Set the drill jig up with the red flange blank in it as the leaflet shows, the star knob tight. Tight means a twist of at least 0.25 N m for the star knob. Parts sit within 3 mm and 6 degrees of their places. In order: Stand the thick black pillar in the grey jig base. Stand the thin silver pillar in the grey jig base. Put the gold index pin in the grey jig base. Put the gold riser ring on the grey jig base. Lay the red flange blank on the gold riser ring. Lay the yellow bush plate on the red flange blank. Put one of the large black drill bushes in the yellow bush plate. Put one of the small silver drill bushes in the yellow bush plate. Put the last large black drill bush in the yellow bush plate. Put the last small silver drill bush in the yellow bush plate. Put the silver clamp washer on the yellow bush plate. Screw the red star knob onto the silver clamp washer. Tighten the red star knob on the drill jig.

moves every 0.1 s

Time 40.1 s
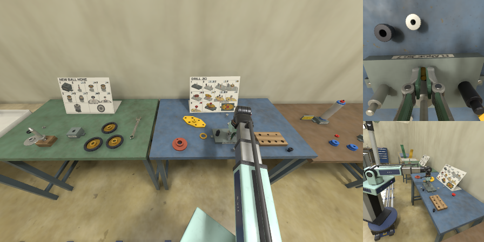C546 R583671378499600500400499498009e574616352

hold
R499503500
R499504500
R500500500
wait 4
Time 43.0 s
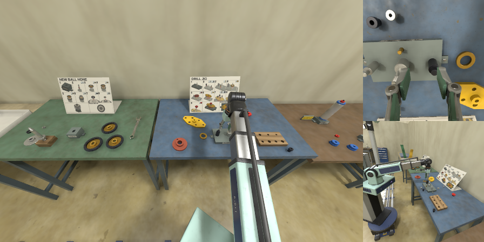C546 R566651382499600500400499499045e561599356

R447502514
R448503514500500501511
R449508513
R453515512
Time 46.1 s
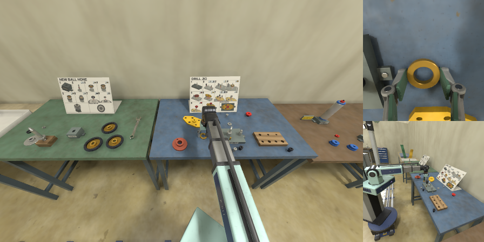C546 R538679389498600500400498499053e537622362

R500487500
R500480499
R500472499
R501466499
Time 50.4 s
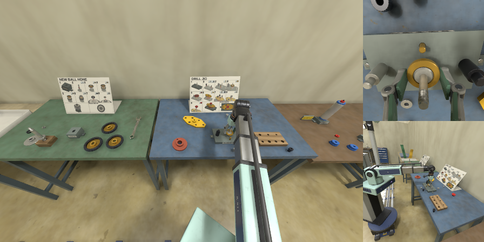C546 R583668388498600500400498499053e575613362

R501506500
R500506500
R500506500
R500506499
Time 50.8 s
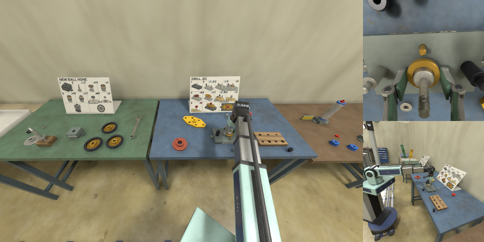C546 R583670388498600500400498499053e575615362

R500506499
R500507499
R500506499
R501505499
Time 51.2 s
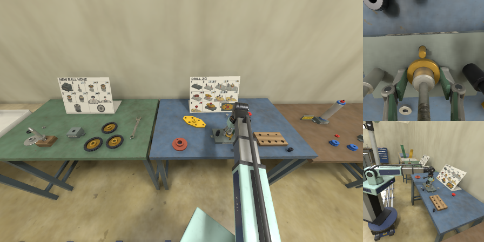C546 R583672388498600500400498499053e575617362

hold
hold
R500501499
hold
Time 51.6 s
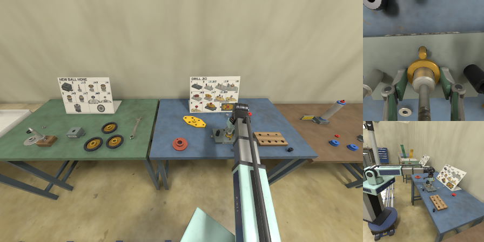C546 R583673388498600500400498499053e575618362

R500501499
R500501499
R500502499
hold
R501503499
hold
R500500500
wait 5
R500500499500500500515
R500500499500500500513
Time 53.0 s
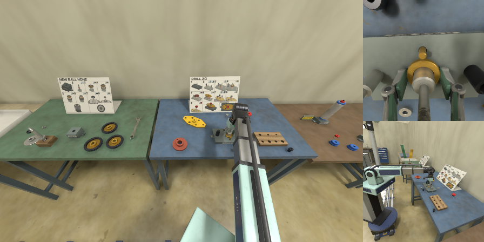C546 R583673388498600500400498499053e575618362

hold
hold
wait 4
R500498500
R500495500
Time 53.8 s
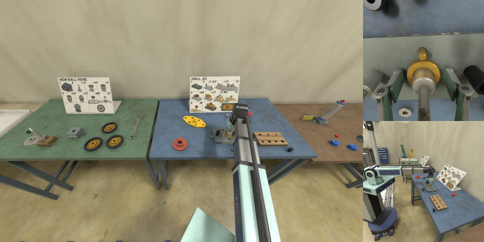C546 R583673387498600500400498499066e575618362

R500490500
R500486500
R501480500
R501475499
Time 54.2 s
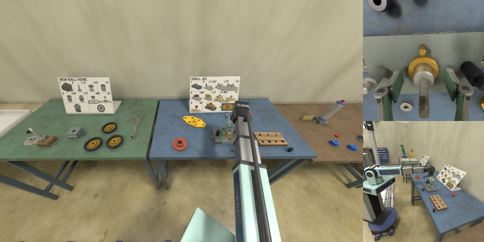C546 R583669387498600500400498499066e575614362

R500469500
R499465500
R499464501
R500465501
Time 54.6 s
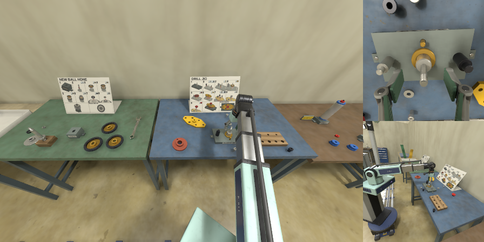C546 R583657387498600500400498499066e575604362

R498466501
R493469500500503500500
R483477498500509500500
R474487495499516500500
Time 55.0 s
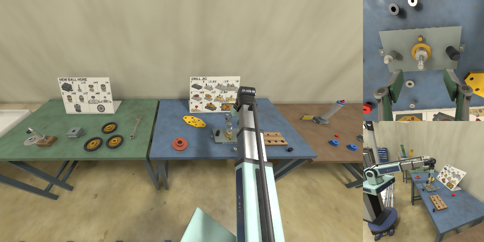C546 R580646387498600500400498503066e573594362

R469495494499521500500
R466499493500523500500
R465501493500523500500
R464502492500523500503
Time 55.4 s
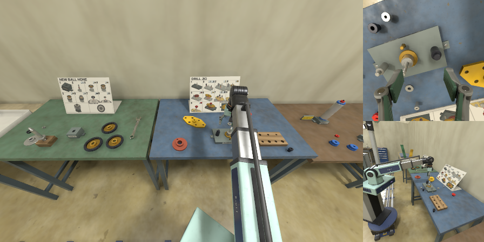C546 R569645384499600500404499529066e563593360

R465503492500523500500
R464503493500524500504
R464502493500524501500
R464502493500523501500
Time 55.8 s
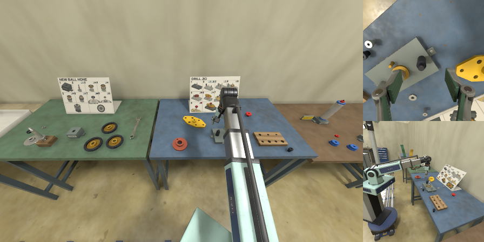C546 R557646381499600501417499555070e552594357

R464501493500523501500
R465501493500523500500
R466500493500523500500
R466501493500523500503
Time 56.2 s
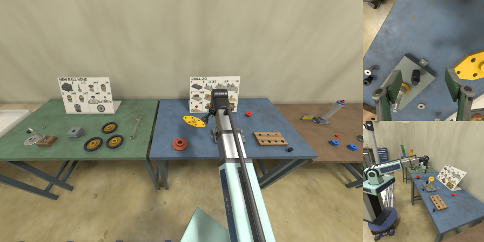C546 R545646379499600501433499574070e542595355

R466501493500523501500
R465502493500523501500
R465502493500523501500
R465502494500523500500
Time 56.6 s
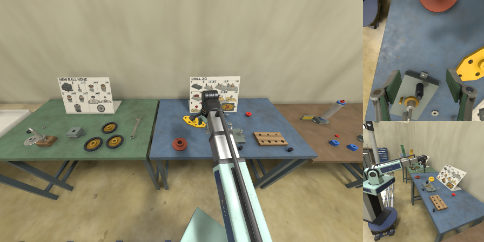C546 R531647375499600501459498591073e532595352

R465502494500523500500
R465502493500524500500
R465502493500524501500
R465502494500523501500
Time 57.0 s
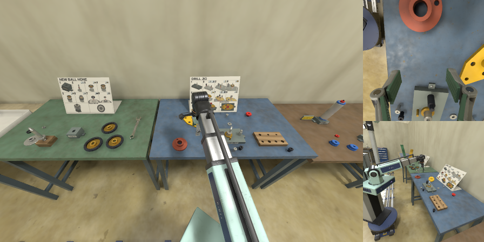C546 R518647372500600502487498599073e521596350

R465502494500523500500
R465502493500523500500
R465505493500523500500
R467508493500523501500
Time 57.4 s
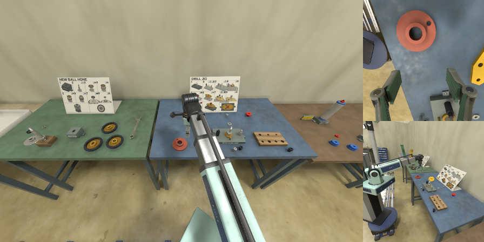C546 R505648370501600502516498599073e510597349

R470514494500523501500
R474520495500523501500
R480526496500523500500
R486531498500523500500
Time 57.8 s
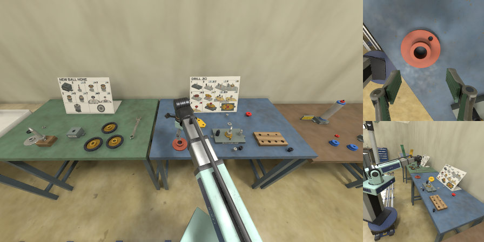C546 R495655368501600502543498590073e503602347

R493533499500522500500
R497534499500519501500
R499533499500512501500
R500530500
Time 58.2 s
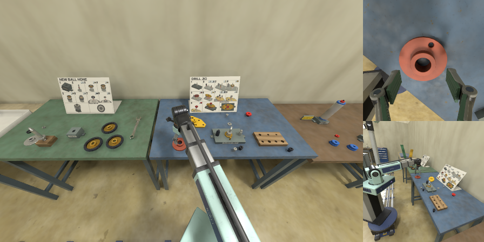C546 R493667367501600501562499578073e501612347

R500525500
R500520500
R500515500
R500509500
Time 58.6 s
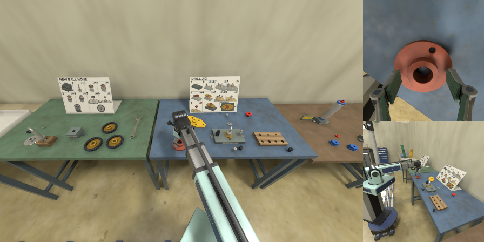C546 R493674367500600501563499577073e501619346

R500504500
hold
hold
hold
R500501500500500500491
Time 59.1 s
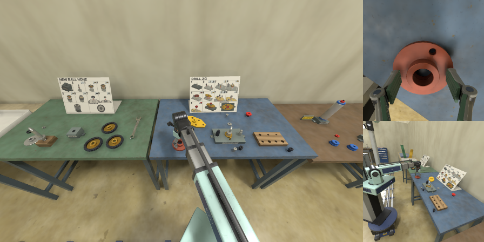C546 R493675367500600501563499577073e501620346

R500501499500500500483
hold
hold
hold
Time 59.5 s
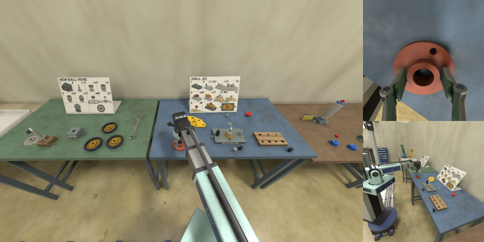C546 R493676367500600501563499577056e501620346

R500501500500500500492
hold
R500500500500500500490
R500500500500500500490
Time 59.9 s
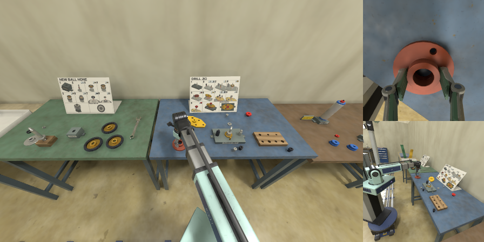C546 R493676367500600501563499577052e501620346

R500500500500500500490
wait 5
R500499500
R500496500
R500491500
R500484500500499500500
R500477500500494500500
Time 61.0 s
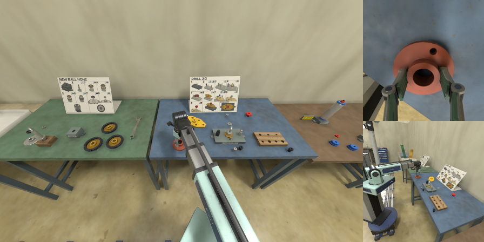C546 R493674367500600501563499578051e502618346

R500470500500487500500
R500467500500482500500
R500465500500479500500
R501465500500478500500
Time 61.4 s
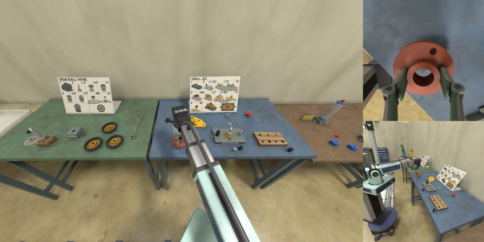C546 R493664367500600501547499588051e501610346

R502465500500477500500
R504465500500477500500
R506466500500477500500
R510468501500477500500
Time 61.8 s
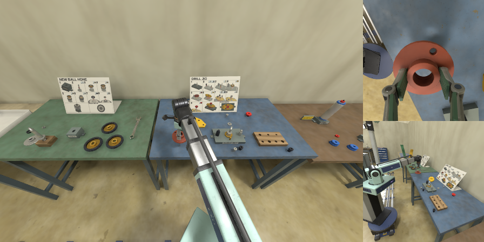C546 R495652367500600501521499598051e502600347

R515470503500477500500
R521474504500477500500
R526479505500478500500
R529485505500478500500
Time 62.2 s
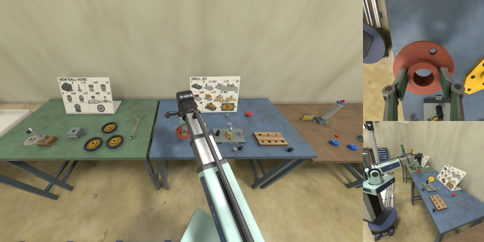C546 R502643369499600501493499600051e508592348

R532489506500477500500
R532493506501477500500
R532495506501477500500
R532497506500477500500
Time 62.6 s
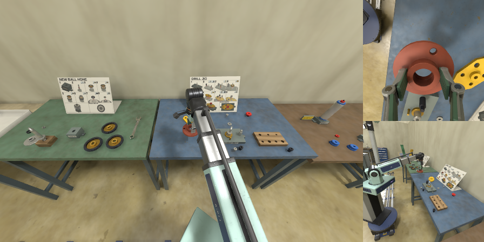C546 R514641371499600501465498594051e517590349

R532497506500477499500
R533498506500478499500
R532498505500478500500
R533497506500477500500
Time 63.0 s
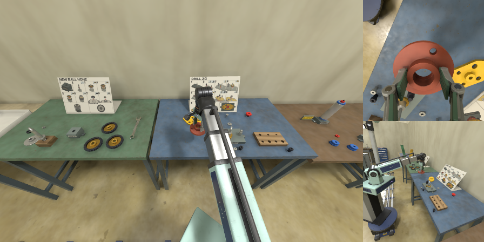C546 R526641374499600501441498580051e527590351

R533497506500477500500
R533497506500477500500
R533497506500477500500
R533497506500477500500
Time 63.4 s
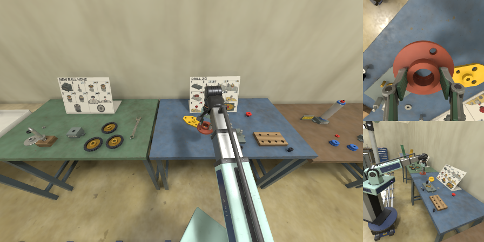C546 R537641377498600500420498560051e537590353

R532497506501477499500
R532498506501478499500
R532498506500478500500
R533498507500477500500
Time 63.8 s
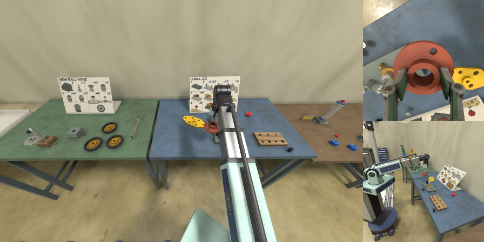C546 R549641380498600500407498536051e546590355

R534497507500477500500
R533497506500477500500
R532497506500477500500
R532497505500477500500
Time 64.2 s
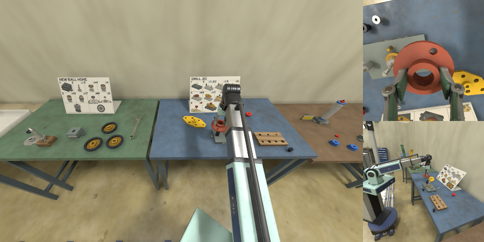C546 R560641383498600500400498508051e556590358

R532498505500477499500
R532498505500478499500
R532498505500478499500
R532497506500477500500
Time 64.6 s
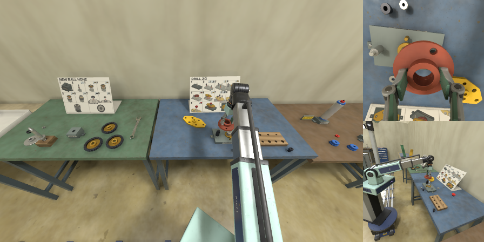C546 R570641385498600499401498484051e566590360

R532498506500478500500
R527505506500483500500
R520514504500489500500
R511522502501494500500
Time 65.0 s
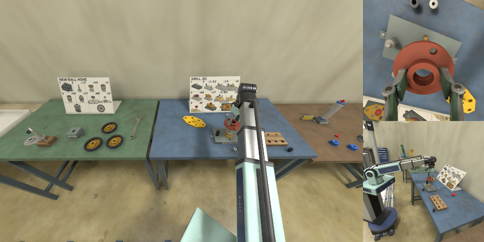C546 R580642388498600499408498461051e574592362

R505527501
R501528500
R500526500
R500522500
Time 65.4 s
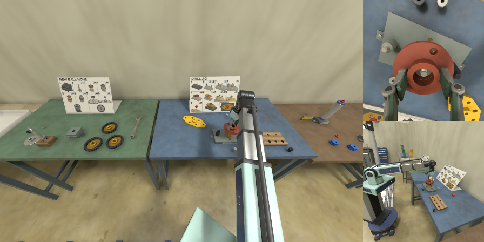C546 R582654388498600499410498457051e575601362

R500517500
R500511500
R500506500
hold
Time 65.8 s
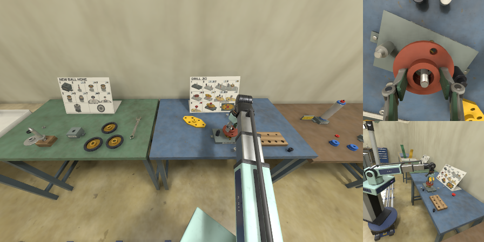C546 R582660388498600500410498457051e575606362

hold
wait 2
R499498499
R499499498
R499500498
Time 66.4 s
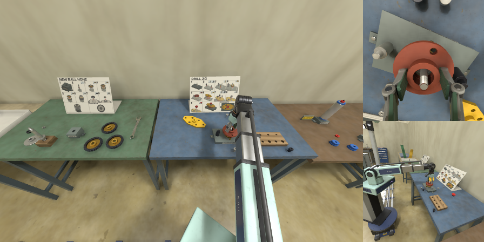C546 R582660388498600499410498457051e575607362

R499501499
R499502500
R500502500
R500502500
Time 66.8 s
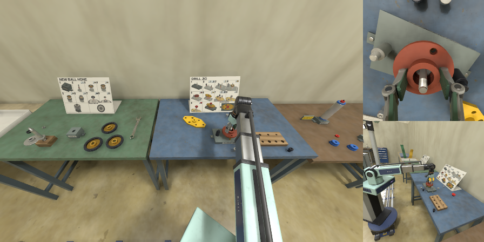C546 R582662388498600499410498457051e575608362

R500502500
R500502500
R500502500
R500502500
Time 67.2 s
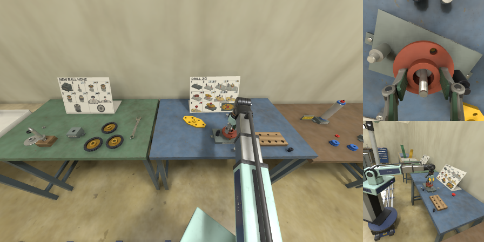C546 R582664388498600499410498457051e575609362

R500503500
R500503499
R499503499
R499503499
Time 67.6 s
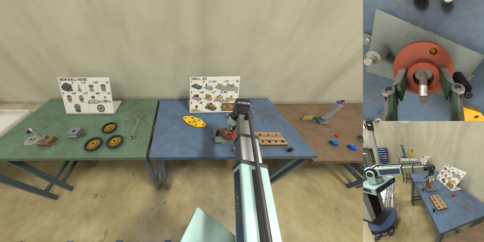C546 R582666388498600500410498457051e575611362

R499503500
R499502499499500500500
R500501499
hold
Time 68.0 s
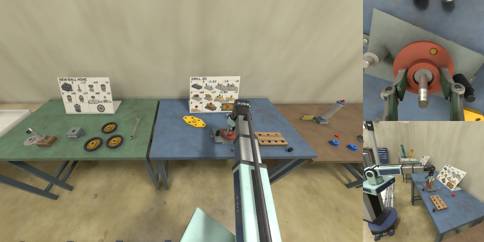C546 R582667388499600499410498457051e575612362

R500499499
hold
R499499499
hold
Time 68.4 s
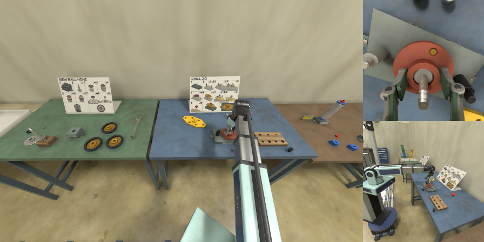C546 R582668388499600499410499457051e575613362

R500500499
hold
R500501500
hold
hold
R500498500500500500500
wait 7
R500500500500500500514
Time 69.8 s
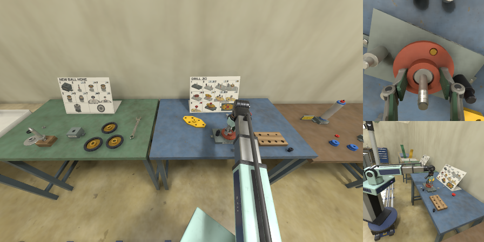C546 R582668388499600499410499457051e575613362

R500500500500500500511
hold
hold
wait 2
R500498499
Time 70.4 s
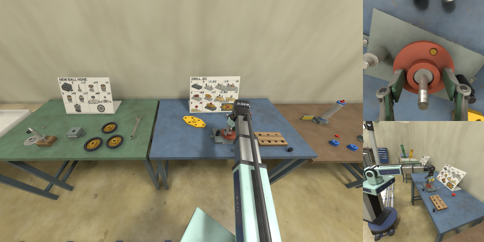C546 R582668388499600499410499457063e575613362

R499496499
R499489499
R499481499
R500471499
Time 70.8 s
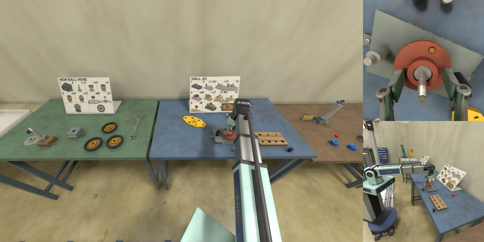C546 R582664388499600499410499457063e575610362

R500463500
R497456503500501501500
R491456506500502501500
R479468513500508500500
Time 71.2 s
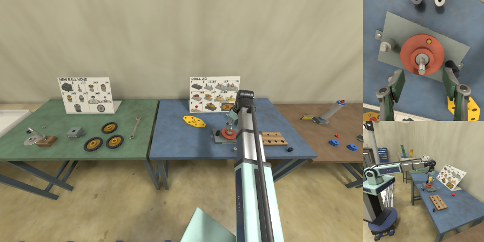C546 R581650389498600499409498458063e574598363

R467484520500514500497
R459498526500518500500
R457503528500519500500
R456505528500520500500
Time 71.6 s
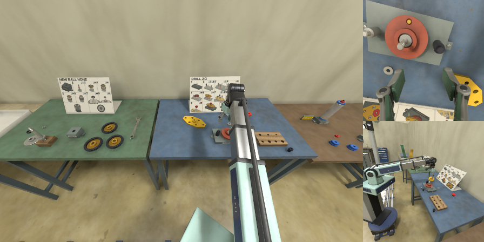C546 R570646395499600499404499473063e563595370

R456505528500520501493
R456506528500520501500
R457506527500520501496
R457506528500520500500
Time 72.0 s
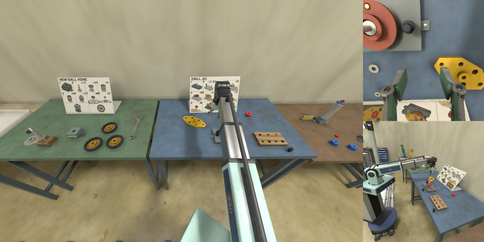C546 R553649406498600500400498501054e550596380

R457505529500520500500
R456505529501519500500
R456506528501519501500
R457510527500520501500
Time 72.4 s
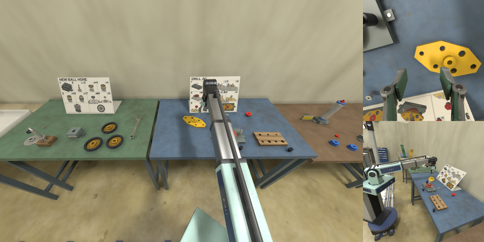C546 R538650416499600500403499524054e537598390

R460515526500520501500
R467525522500518500500
R476534516500515500500
R487541509500509500500
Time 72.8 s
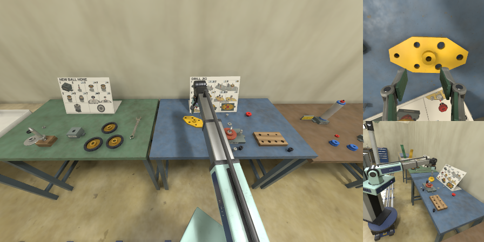C546 R526658423499600500411499546054e526604398

R496543504
R500538501
R500531500
R500522500
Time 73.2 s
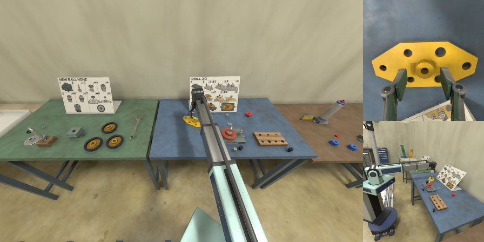C546 R525672424499600500413499549054e525616399

R499514501
R500508501
hold
hold
